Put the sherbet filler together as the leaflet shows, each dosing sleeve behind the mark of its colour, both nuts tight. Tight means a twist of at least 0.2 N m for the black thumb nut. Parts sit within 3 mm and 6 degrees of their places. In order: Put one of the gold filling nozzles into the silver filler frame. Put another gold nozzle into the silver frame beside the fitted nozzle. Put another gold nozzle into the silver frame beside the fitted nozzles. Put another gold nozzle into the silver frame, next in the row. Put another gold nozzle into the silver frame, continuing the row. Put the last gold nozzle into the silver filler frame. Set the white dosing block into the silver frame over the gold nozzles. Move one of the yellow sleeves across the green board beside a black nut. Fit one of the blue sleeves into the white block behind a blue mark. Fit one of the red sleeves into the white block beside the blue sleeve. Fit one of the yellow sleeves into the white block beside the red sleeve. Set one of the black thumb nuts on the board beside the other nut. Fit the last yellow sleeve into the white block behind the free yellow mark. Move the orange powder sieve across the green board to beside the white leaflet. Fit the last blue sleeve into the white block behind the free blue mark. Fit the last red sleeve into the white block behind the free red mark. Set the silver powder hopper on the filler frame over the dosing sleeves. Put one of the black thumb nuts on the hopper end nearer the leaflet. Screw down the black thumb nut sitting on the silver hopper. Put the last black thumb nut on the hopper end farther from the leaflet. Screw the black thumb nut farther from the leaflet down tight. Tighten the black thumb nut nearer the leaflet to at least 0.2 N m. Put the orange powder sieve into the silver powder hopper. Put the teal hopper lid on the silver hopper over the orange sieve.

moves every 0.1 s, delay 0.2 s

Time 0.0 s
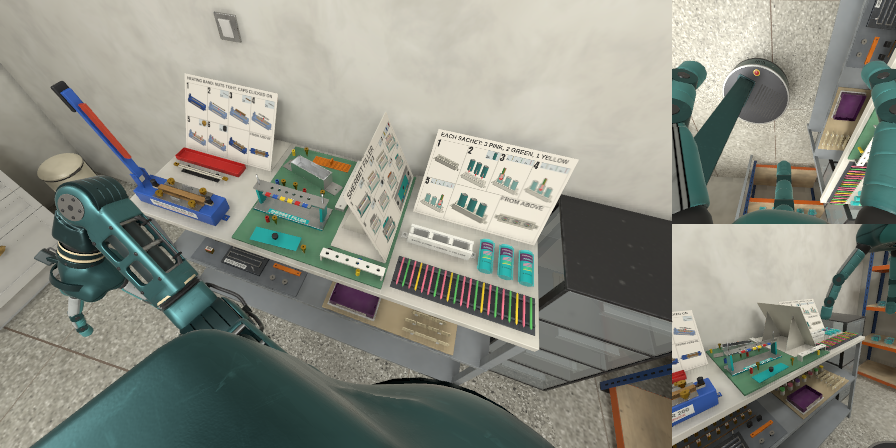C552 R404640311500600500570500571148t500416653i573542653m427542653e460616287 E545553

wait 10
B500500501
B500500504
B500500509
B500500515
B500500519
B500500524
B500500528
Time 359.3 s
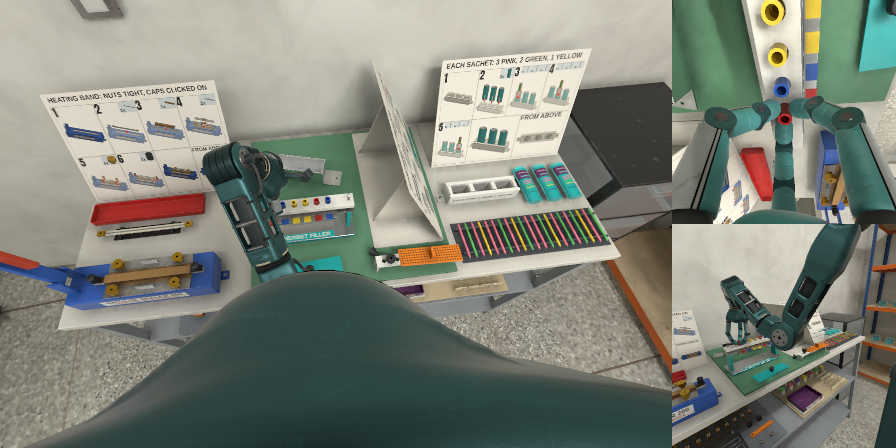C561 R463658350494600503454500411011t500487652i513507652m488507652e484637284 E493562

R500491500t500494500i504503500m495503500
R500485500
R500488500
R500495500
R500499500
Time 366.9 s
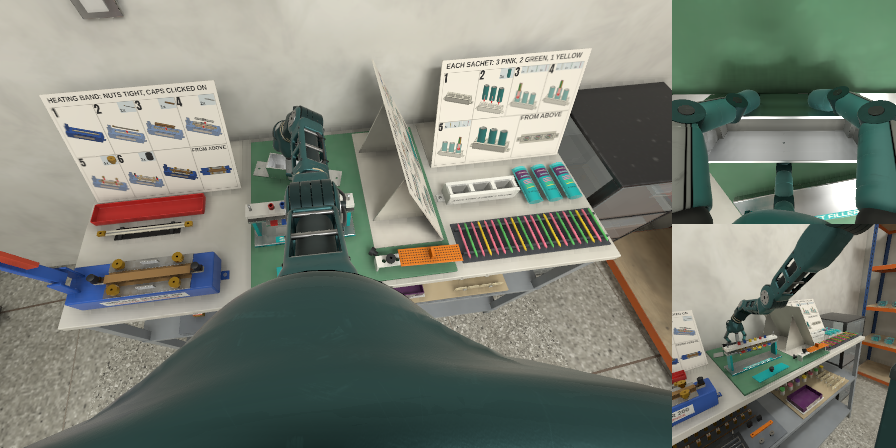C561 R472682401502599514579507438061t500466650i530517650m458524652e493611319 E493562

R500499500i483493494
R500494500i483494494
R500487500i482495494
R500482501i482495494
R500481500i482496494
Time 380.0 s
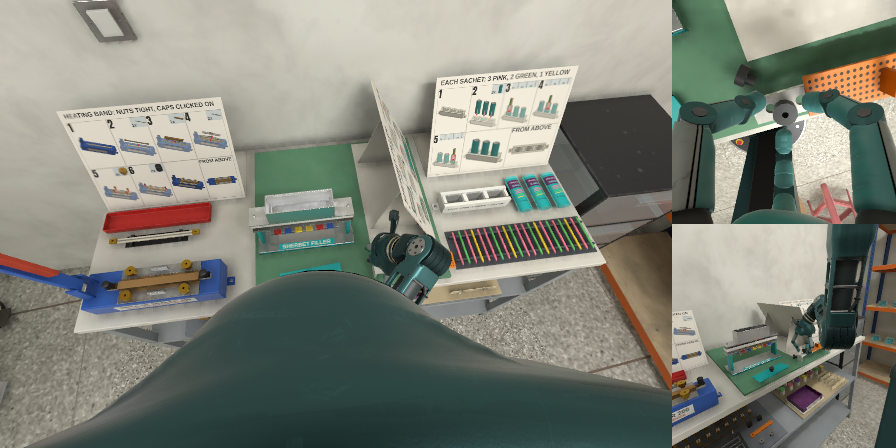C561 R536690323509599511579500439040t500471653i525514653m475514653e506647255 E493562

Rt500505500i496497500m504497500
Rt500505500
Rt500505500i495497500m505497500
Rt500505500i495497500m505497500
Rt500505500
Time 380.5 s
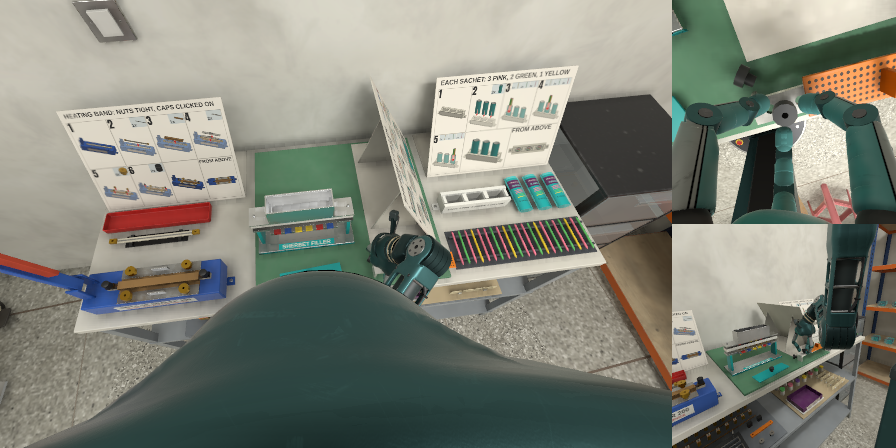C561 R536690323509599511579500439032t500476653i521512653m479512653e506647255 E493562

Rt500505500i495497500m505497500
Rt500505500i495497500m505497500
Rt500500499i499500500m502499500
Rt500505497i493496496m506496496
Rt500510495i487492492m512493493
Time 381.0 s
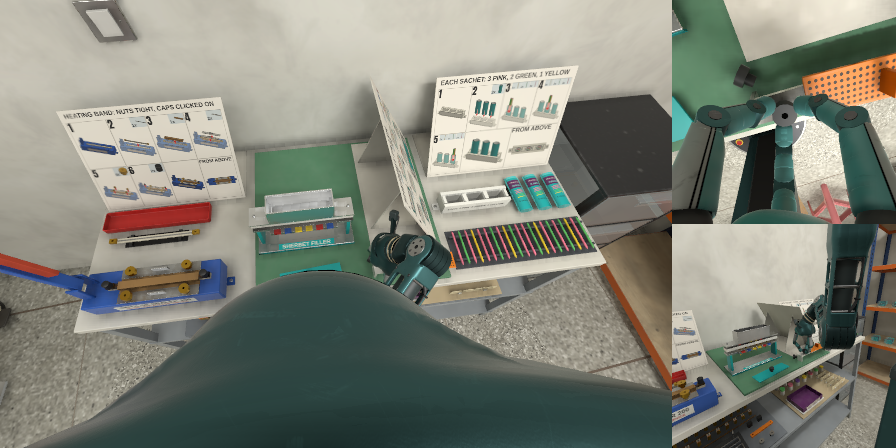C561 R536690323509599511579500439021t500482653i517510654m484509653e506647255 E493562

Rt500514494i482490490m517490490
Rm516491491
R500499500
R499491500
R498483500i483490490
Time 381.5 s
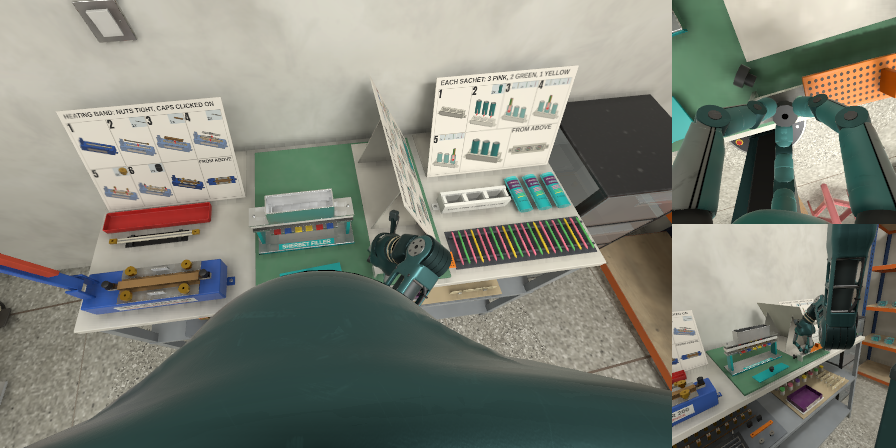C561 R536690323509599511579500439018t500483652i516509652m485508652e506647255 E493562

R493477503
R487475507500501499500
R478471514500503498500
R471468522500506498500
R470467530500507499500
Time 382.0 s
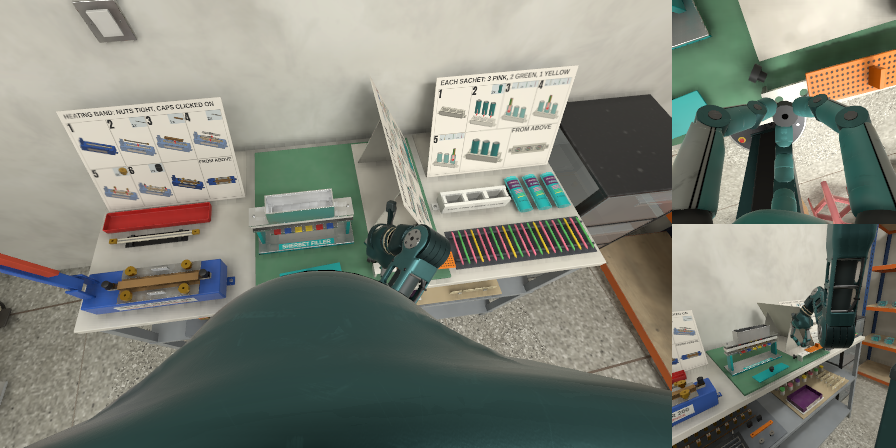C561 R533680325510599511579499438018t500483652i516509652m485508652e507646256 E493562

R474468534500508501500
R478469537500508503500
R480471538499509504500
R480476538498508504500
R480482536498508504500
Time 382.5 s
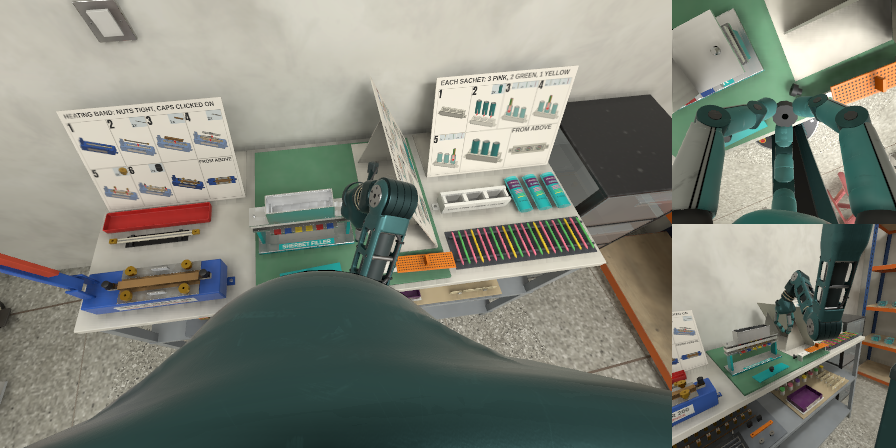C561 R520665339511599509571498430018t500483652i516509652m485508652e509644269 E493562

R483492530499506503500
R487502522500504502500
R493511512500502501500
R498514504500501501500
R500510500
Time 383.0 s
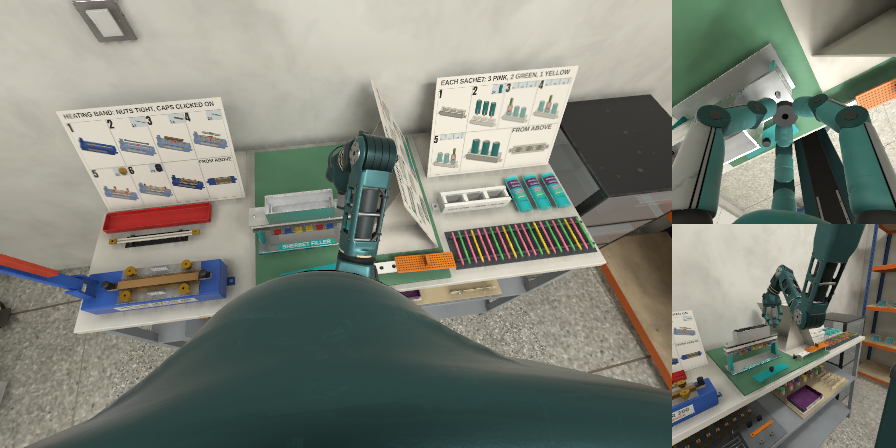C561 R510659356506600505562500421018t500483652i516509652m485508652e508639285 E493562

hold
R500500500501500500500
hold
R500500500500500500500
R499501501498500501500
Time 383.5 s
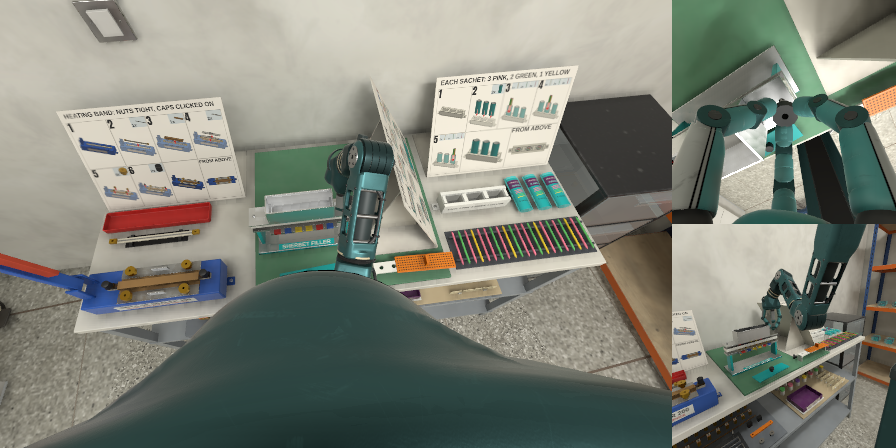C561 R510662357506600505561500421018t500483652i516509652m485508652e508639284 E493562

R498502502497500502500
R498503501497500502500
R499505500
R500506500
R501505500
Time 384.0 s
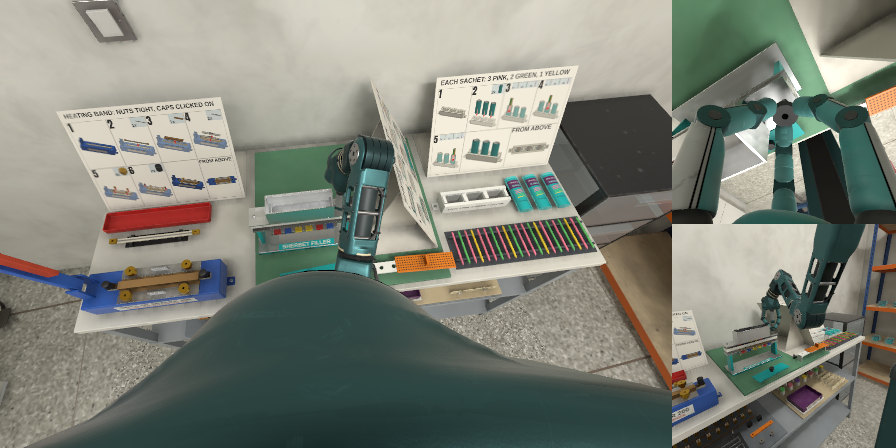C561 R509663357504600501561499421018t500483652i516509652m485508652e508638286 E493562

hold
R501504500
hold
hold
R500499499
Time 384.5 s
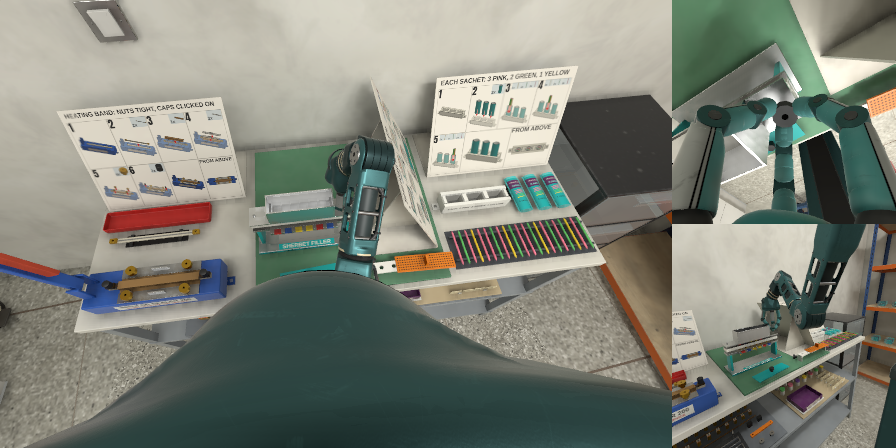C561 R510664358504600502561499421018t500483652i516509652m486508652e508638286 E493562

R500494499
R500494500i484489491m515493492
hold
hold
Ri484489491m515493492
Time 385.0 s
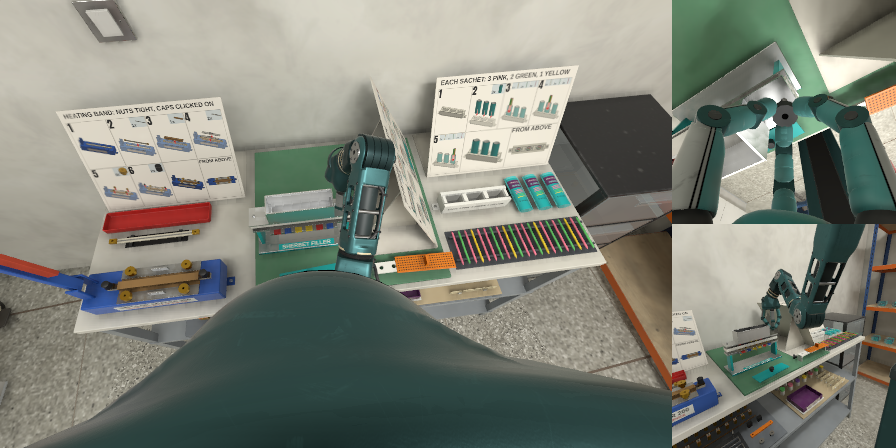C561 R509663357504600501561499421018t500483652i516509652m486508652e508638286 E493562

Ri484489491m515493492
R500501500i483489490m515493492
R499504500499500499500i483489490m515493492
R499507500i483489490m515493492
R499507500i484489490m515493492
R500506499i484489490m515493492
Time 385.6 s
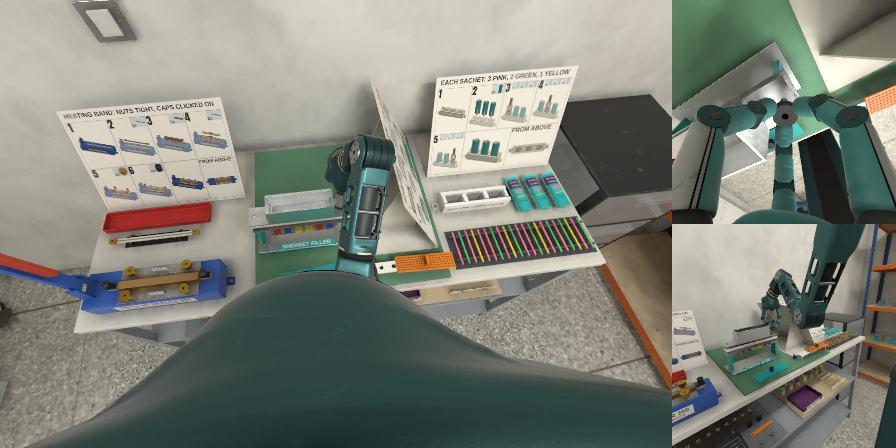C561 R509663357504600501561498421018t500483652i516509652m486508652e508638286 E493562

Ri484489491m515493492
Ri484489491m515493492
Ri484489491m515493492
Ri484489491m515493492
R501501500i484489491m515493492
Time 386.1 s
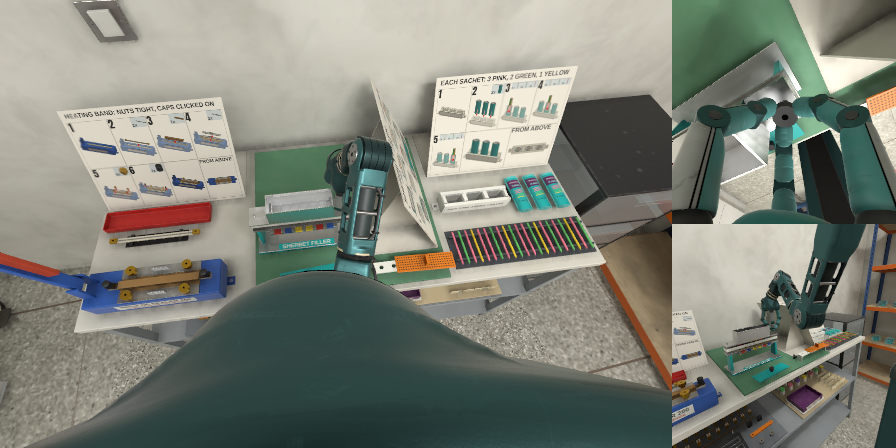C561 R509664357505600501561498421018t500483652i516509652m486508652e508638286 E493562

R501496500i484489491m515493492
R501494500i484489491m515493492
R500495500i484489491m515493492
Ri484489491m515493492
Rt501512495i484489491m515493492
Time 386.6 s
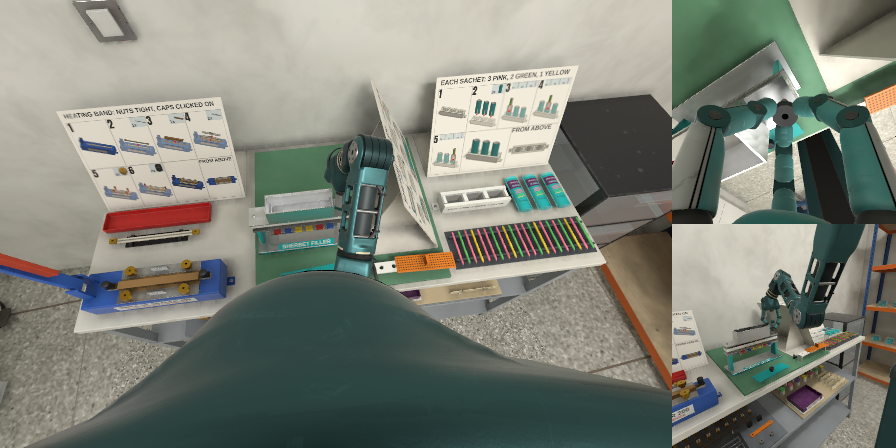C561 R509663357505600500561498421018t500483652i516509652m486508652e508638286 E493562

Rt501512495i484489491m515493492
R500501500i484489491m515494492
R500504500t501512494i484488491m515494492
R499505499500500501500t501512494i484488491m515494492
Rt501512494i484488490m515494492
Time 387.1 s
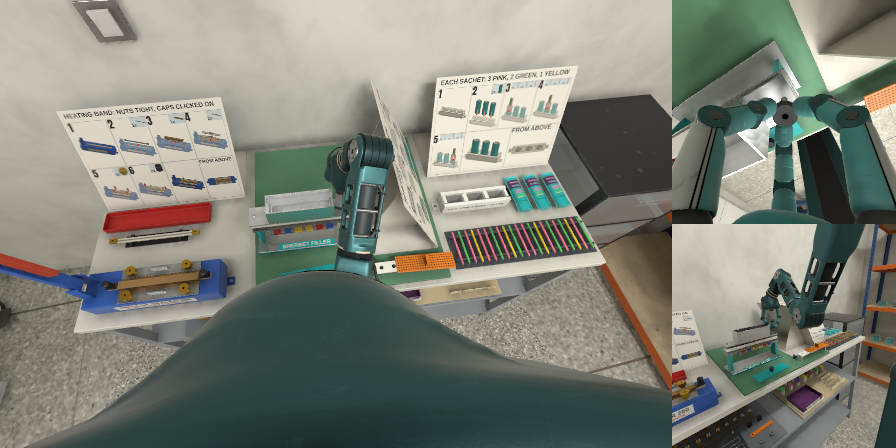C561 R509662357505600500561498421018t500483652i516509652m486508652e508638287 E493562

Rt501512494i483488490m515494492
Rt501511494i483488490m515494492
Rt501511494i484488490m515494492
Rt501511494i484488490m515494492
R500501500i483488490m515494492
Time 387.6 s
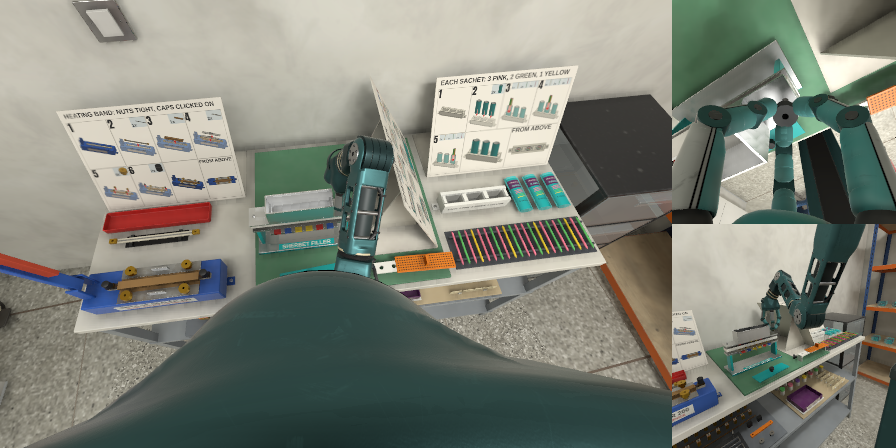C561 R509664357504600501561498421018t500483652i516509652m486508652e508638286 E493562

R500502500t501512495i484488491m515494493
R500503500t501512495i484488491m515494493
R500503500t501511495i484488491m515494493
Rt501511494i484488490m515494492
Rt501511494i484488490m515494492
